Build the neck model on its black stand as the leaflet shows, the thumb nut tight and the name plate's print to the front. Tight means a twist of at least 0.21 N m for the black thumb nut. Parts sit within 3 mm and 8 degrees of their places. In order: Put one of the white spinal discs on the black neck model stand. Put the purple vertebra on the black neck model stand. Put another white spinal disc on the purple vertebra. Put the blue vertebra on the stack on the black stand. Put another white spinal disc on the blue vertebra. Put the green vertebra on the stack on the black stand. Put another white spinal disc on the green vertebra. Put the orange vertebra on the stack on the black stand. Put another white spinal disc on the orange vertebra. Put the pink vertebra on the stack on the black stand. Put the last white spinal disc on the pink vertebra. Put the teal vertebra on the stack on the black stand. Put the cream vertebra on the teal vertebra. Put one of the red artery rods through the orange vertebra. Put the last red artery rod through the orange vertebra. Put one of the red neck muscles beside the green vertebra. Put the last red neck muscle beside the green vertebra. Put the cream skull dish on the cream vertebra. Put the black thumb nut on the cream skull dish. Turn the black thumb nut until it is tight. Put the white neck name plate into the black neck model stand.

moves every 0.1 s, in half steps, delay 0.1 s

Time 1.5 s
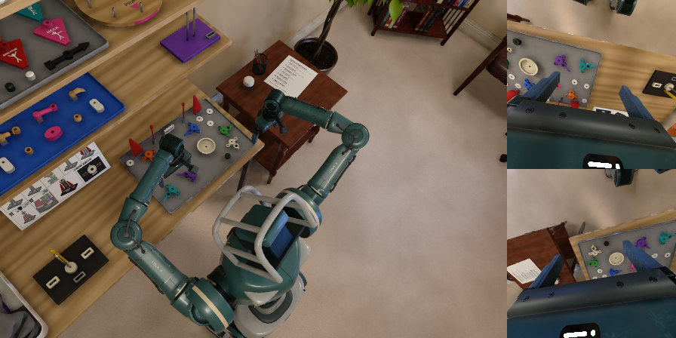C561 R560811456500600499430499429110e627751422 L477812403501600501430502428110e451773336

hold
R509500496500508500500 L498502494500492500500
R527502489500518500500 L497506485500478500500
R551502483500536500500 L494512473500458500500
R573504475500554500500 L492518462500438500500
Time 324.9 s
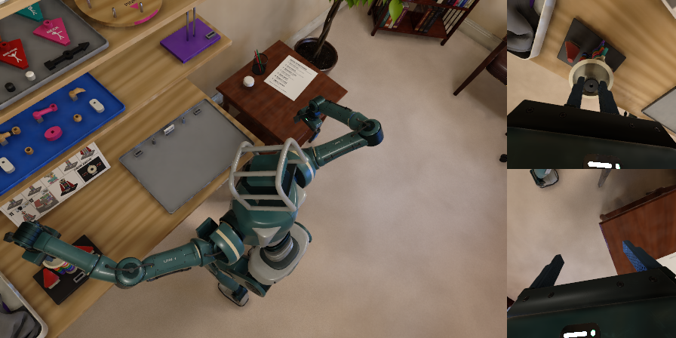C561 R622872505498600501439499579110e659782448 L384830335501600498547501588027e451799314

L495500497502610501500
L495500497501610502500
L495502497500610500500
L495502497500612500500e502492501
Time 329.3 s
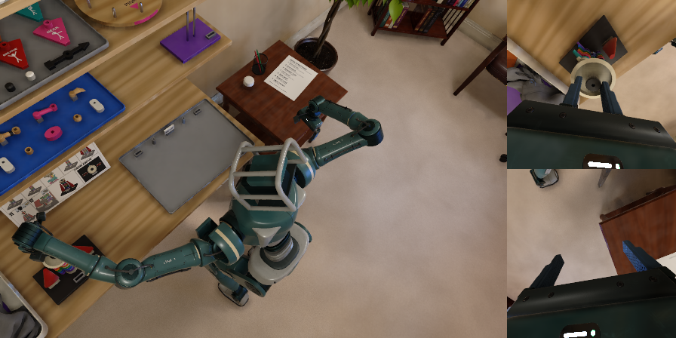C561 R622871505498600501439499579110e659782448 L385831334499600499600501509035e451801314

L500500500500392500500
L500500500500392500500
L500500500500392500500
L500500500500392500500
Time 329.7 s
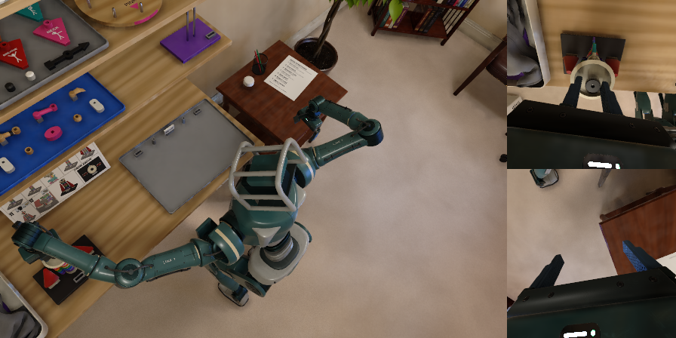C561 R622871505498600501439499579110e659782448 L383831335500600499563501577035e451801314

L500500500500392500500e502494499
L500500500500392500500
L500498500500392500500
L500500500500392500500
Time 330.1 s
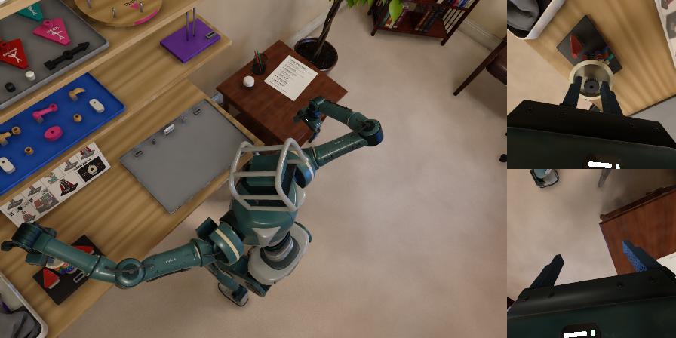C561 R622871505498600501439499579110e659782448 L382830335501600499499501600035e451800313

L500502500500392500500
L500500500500392500500
L500500500500392500500
L500500500499392498500e502492501
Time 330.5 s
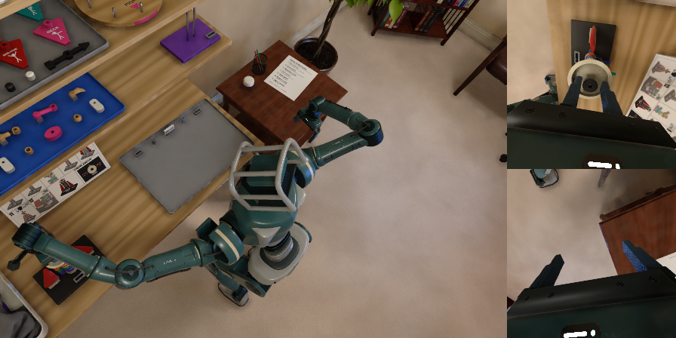C561 R622871505498600501439499579110e659782448 L381831334501600500421501562035e451801313

L500500500499392498500
L500498500500412500493
L500502500500454500500
L500502500500486500500
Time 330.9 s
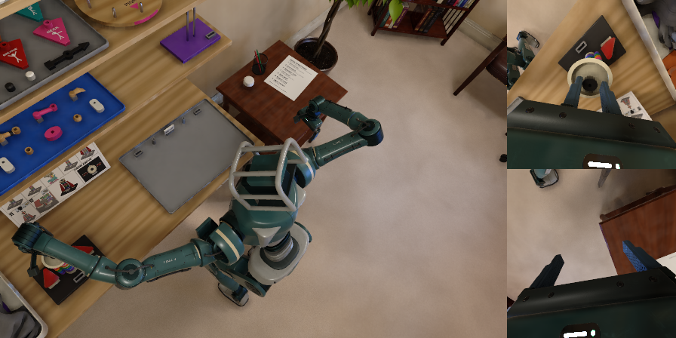C561 R622871505498600501439499579110e659782448 L382831332502600501400502506029e452800313

L496502501501498502493
hold
L494502502501502502500
L494502502501522502500
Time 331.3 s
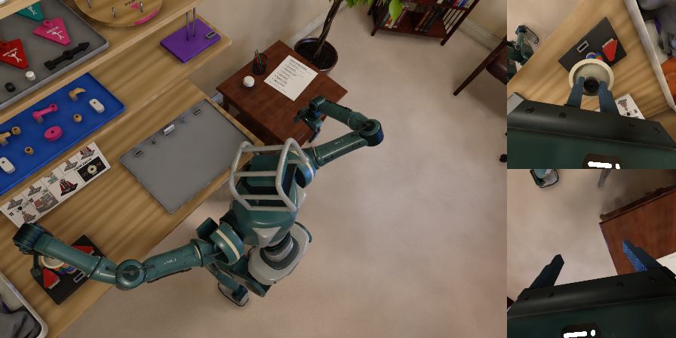C561 R622871505498600501439499579110e659782448 L382831332502600501400502505027e452800312

L494502502501564502493
L494502502501596502504
L494500502501608502500
L496502501501610502500
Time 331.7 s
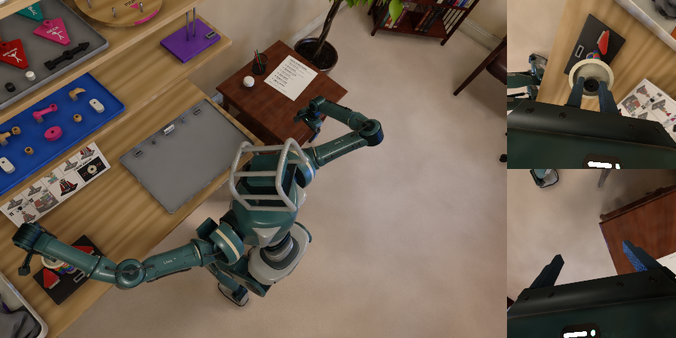C561 R622872505498600501439499579110e659782448 L382831333502600500420502560027e451801313

L496502501501610502500
L496502501501610502500
L496502501501610502500
L496502501500612500500e502496501
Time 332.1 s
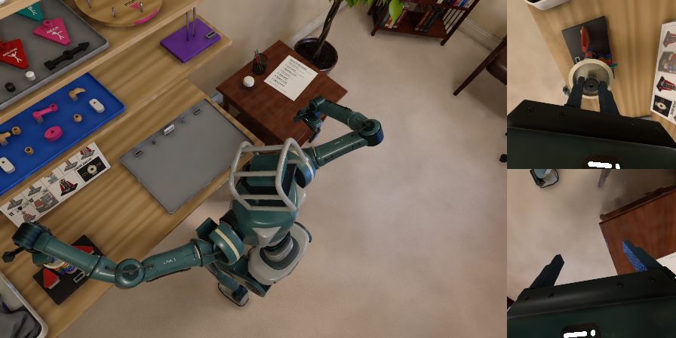C561 R622871505498600501439499579110e659782448 L382831335501600498477502597027e451801313

L496502499500610500500
L498502499502610499500
L498502499502610501500
L497502497501610502500
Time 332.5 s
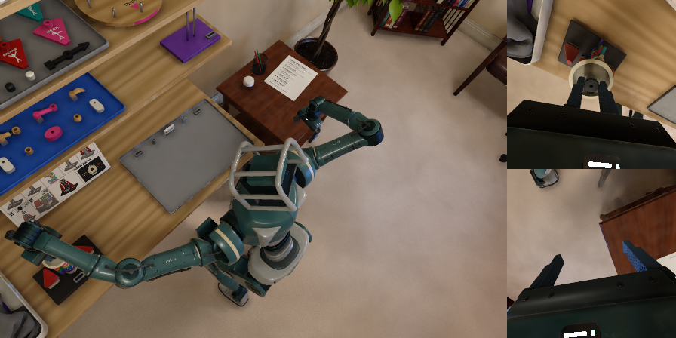C561 R622872505498600501439499579110e659782448 L384831335500600499562501579027e451801313

L495500497500610500500
L495500497500610500500
L495502497501610502500
L497502497501612502500e503496495
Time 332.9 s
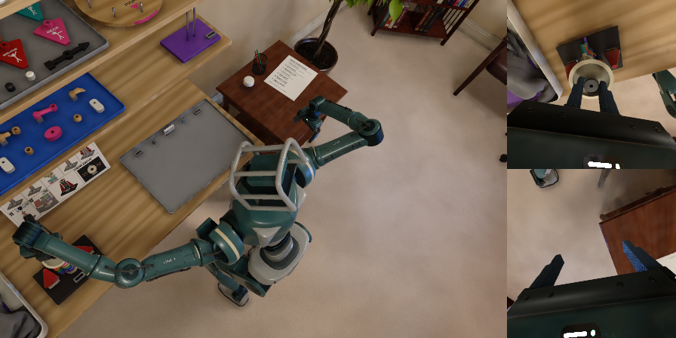C561 R622872505498600501439499579110e659782448 L385831335499600499599501511027e451801313

L495502495501612502500
L495502495501610502500
L493502496501608502500
L493502496499610502500
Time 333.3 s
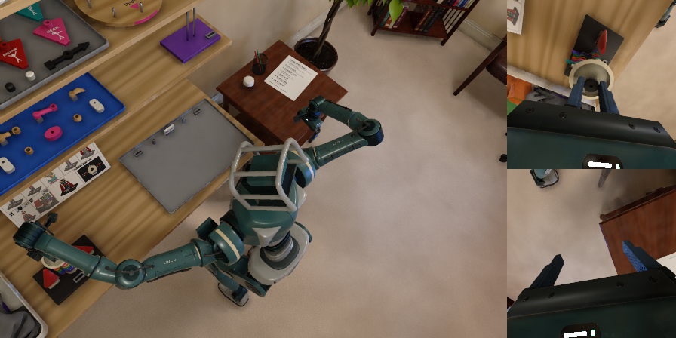C561 R622872505498600501439499579110e659782448 L386831334499600501583501444027e451801313

L493502496499610502500
L493502498501610502500
L493502498501610502500
L491502498501590504500
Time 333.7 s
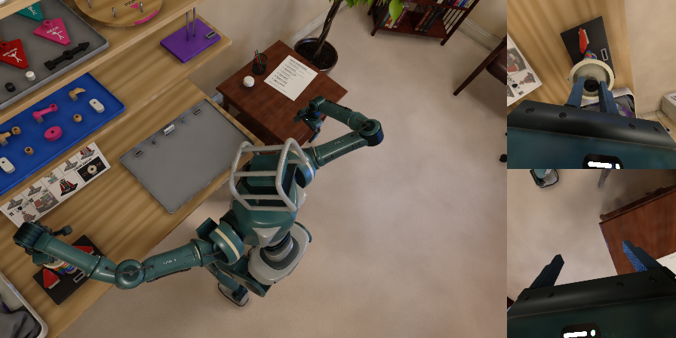C561 R622872505498600501439499579110e659782448 L385831332501600501508501400027e451802313

L491502498501548504500e503494497
hold
hold
L493502498499502502500
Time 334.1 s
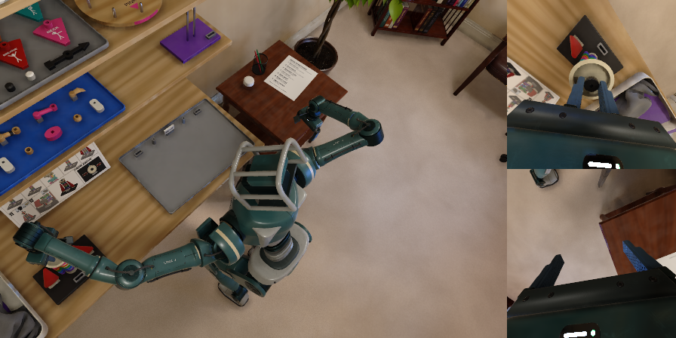C561 R622872505498600501439499579110e659782448 L385831332501600502488502401027e451801313

hold
hold
L498502501500500500500
hold
hold
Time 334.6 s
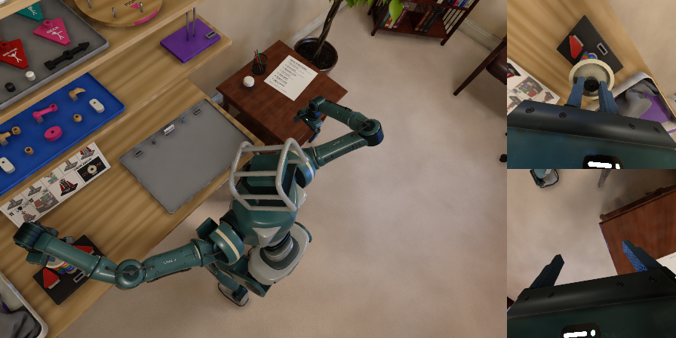C561 R622871505498600501439499579110e659782448 L385831332501600502487502401027e451801313

hold
L500500500500500500500
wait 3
L498500501500500500514
L498500501500500500508
hold
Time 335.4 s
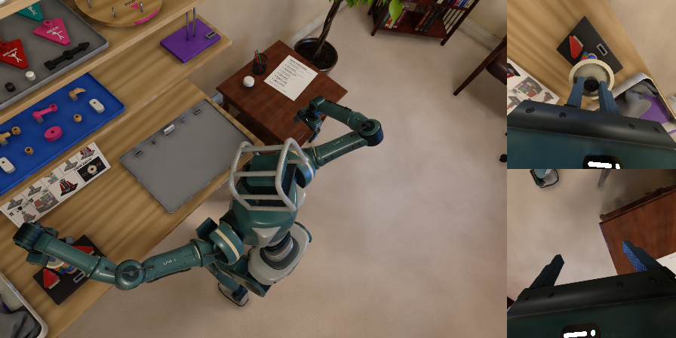C561 R622871505498600501439499579110e659782448 L385831332501600502488502401034e451801313

hold
L500500500501494502500
L496500499499458504500
L493500498499418502500
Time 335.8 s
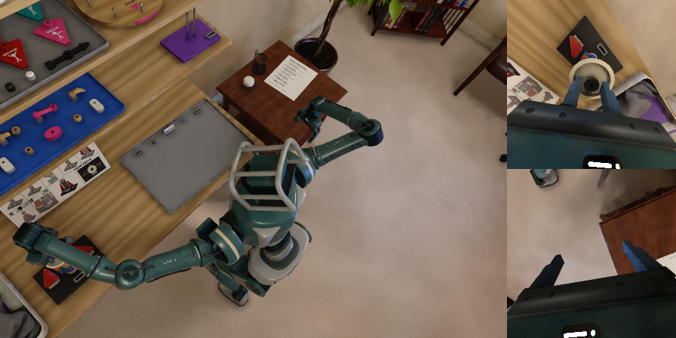C561 R622871505498600501439499579110e659782448 L385831332500600502493502400035e451801312

L496500499500396500500
L498500501500392500500
L500500500500392500500
L500500500500392500500
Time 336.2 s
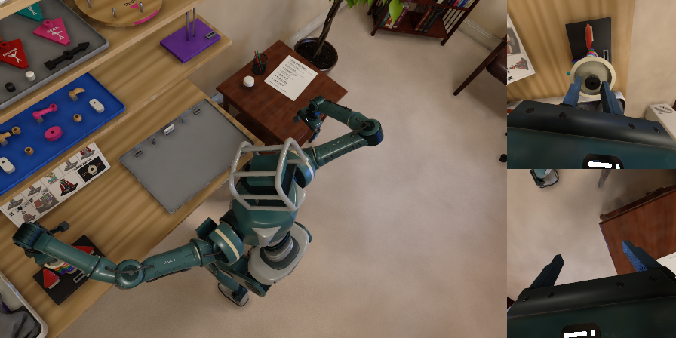C561 R622871505498600501439499579110e659782448 L385831333499600501563501422035e451801313

L500500500500392500500e502494499
L500500500500392500500
L501500502500392500500
L500502500500392500500
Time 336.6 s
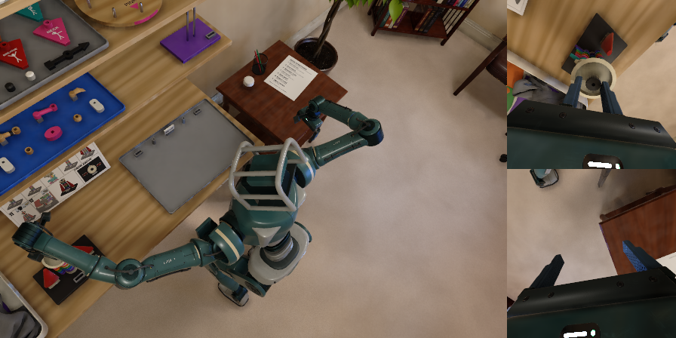C561 R622871505498600501439499579110e659781448 L385831334499600500598501481035e451800313

L500500500500392500500
L502500499500392500500
L500500500500392500500
L500500500500394500500
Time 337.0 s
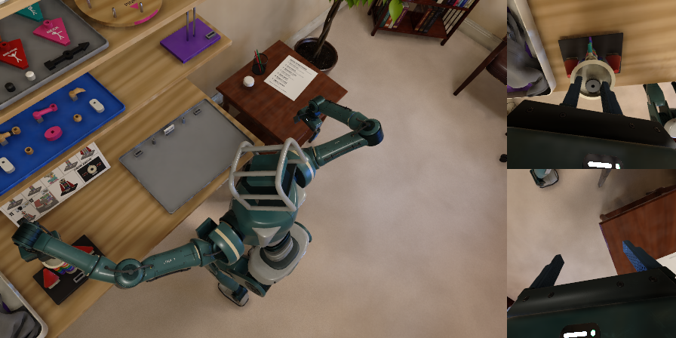C561 R622871505498600501439499579110e659781448 L384831335499600499576501565035e451801313

L500500500500392500500e504494499
L500500500500392500500
L500500500500392500500
L500500500500392500500
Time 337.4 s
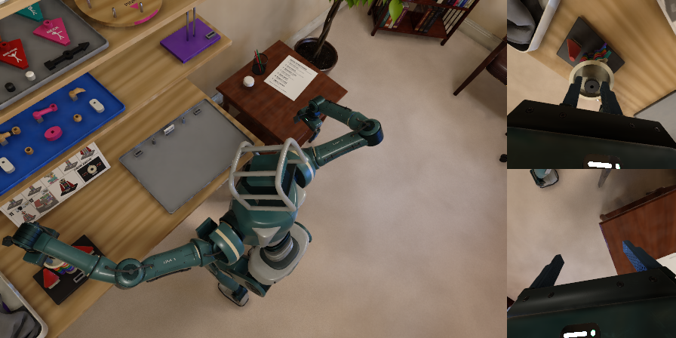C561 R622871505498600501439499579110e659782448 L382831335501600499507501600035e451800313

L500500500500390500500
L500500500500392500500
L500500500500392500500
L500500500500392500500
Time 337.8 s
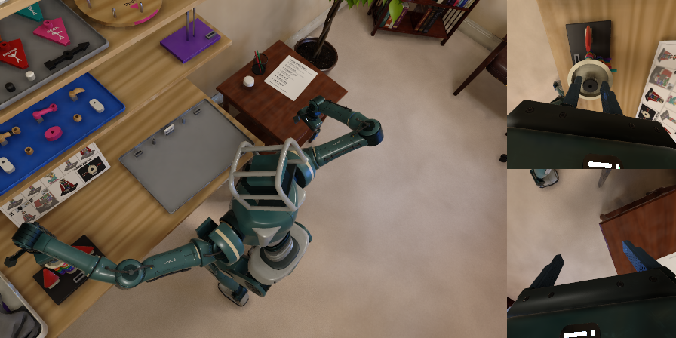C561 R622871505498600501439499579110e659782448 L382831334501600500441501581035e451801313

L500500500500392500500e502494499
L500500500500400500493
L500500500500436500500
hold
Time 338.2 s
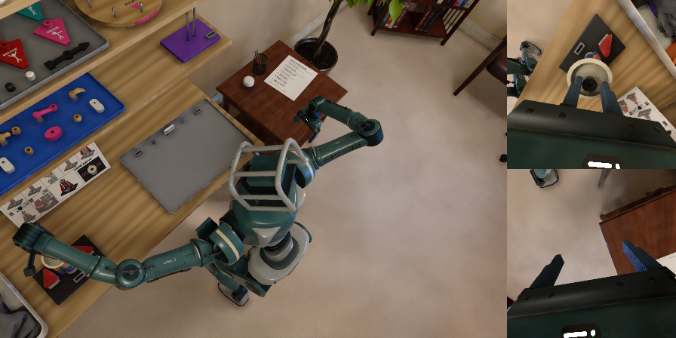C561 R622871505498600501439499579110e659782448 L382831333501600500401501510030e452800313

L496500501500496500493
hold
hold
L496502501501508502500
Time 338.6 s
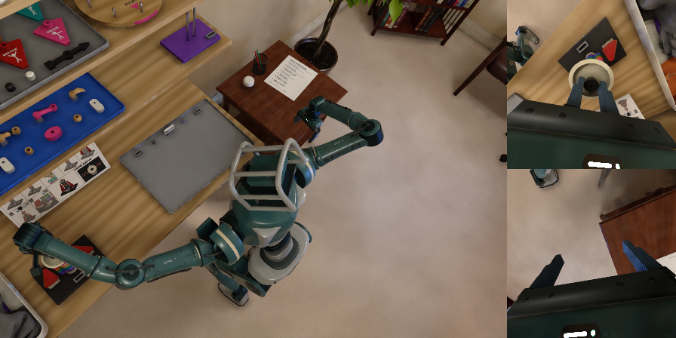C561 R622871505498600501439499579110e659782448 L382831332502600500400502505027e452800313

L496502501501546502493
L494502502501586502504
L494500502500606500500
L496500501500610500500
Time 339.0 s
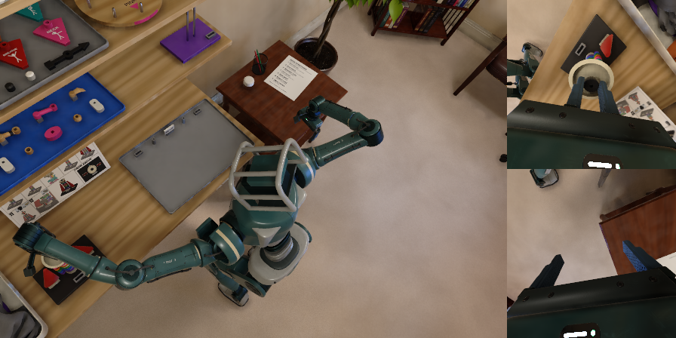C561 R622871505498600501439499579110e659782448 L382831333502600500410502544027e451801313

L496500501502610501500
L496500501502610501500
L496500501501610502500e500496500
L496500501501612502500
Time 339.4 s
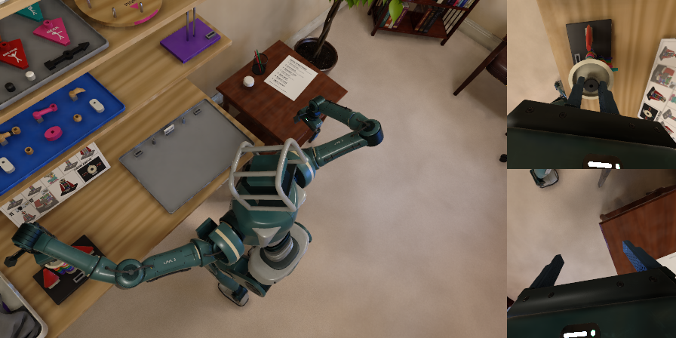C561 R622871505498600501439499579110e659782448 L382831335502600499469502595027e451801313

L496500501501612502500
L496500501501610502500
L496500499501610502500
L496500499501612502500
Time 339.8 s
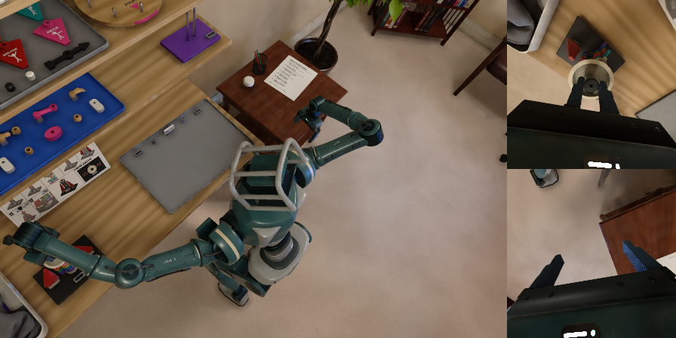C561 R622872505498600501439499579110e659782448 L384831335501600498546501589027e451801313

L496500499500612500500
L495500497500610500500e502494501
L495500497501610502500
L495500497501610502500
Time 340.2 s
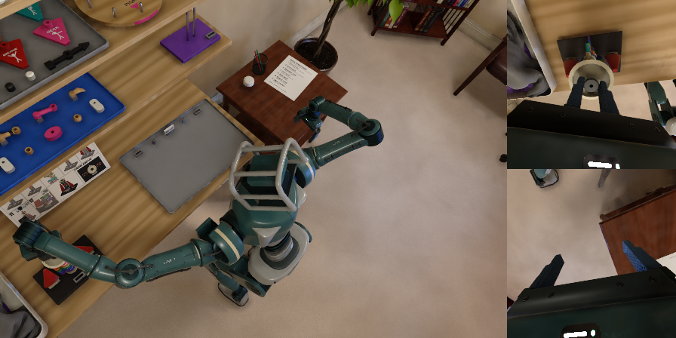C561 R622872505498600501439499579110e659782448 L385831335500600498593501538027e451801313

L495500497501610502500
L495500497501610502500
L493500498501612502500
L493500498501612502500
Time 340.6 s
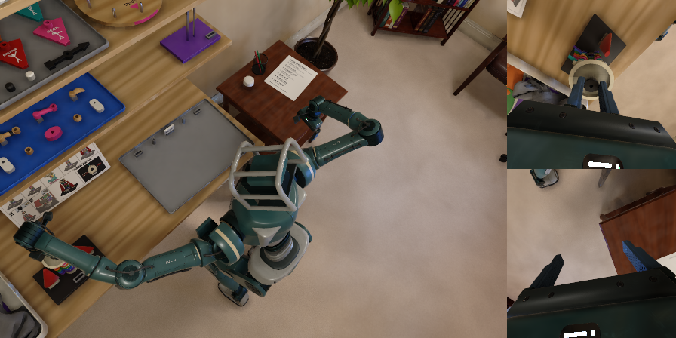C561 R622872505498600501439499579110e659782448 L386831334499600500587501451027e451801313

L493502498501610502500
L493502498501610502500e502496499
L493502498501610502500
L491502498501602502500
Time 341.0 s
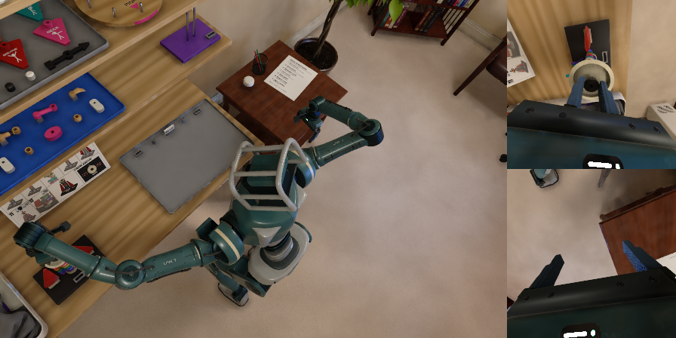C561 R622872505498600501439499579110e659782448 L386831333500600501535501406027e451801313

L491502498501566504500
hold
hold
hold
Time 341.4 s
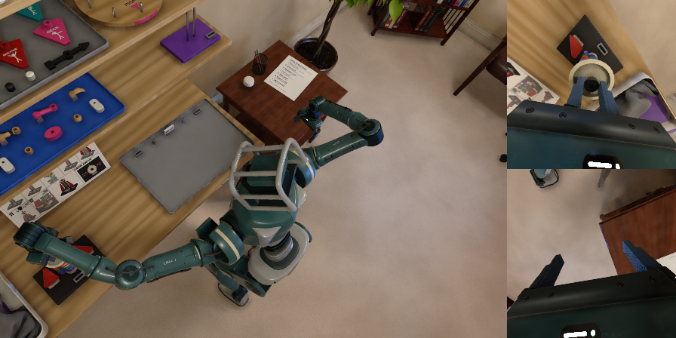C561 R622872505498600501439499579110e659782448 L385831332500600502488502401027e451801313

L498502501500500500500
hold
hold
hold
L500500500500500500500
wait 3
